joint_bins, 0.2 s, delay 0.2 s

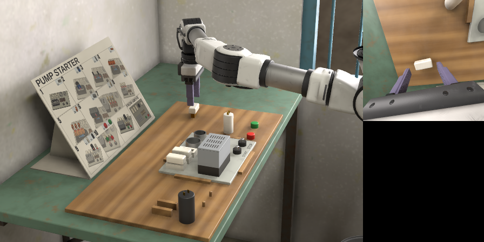R joints -11 96 94 61 82 89 115, 857 -221 76, -1 0 -100, -27 96 0, 66. Torso joints 588. Camera -35 1311 791, 48 -78 -41, -86 -51 -3

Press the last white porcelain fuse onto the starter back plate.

128 127 129 128 129 127 128 153 128
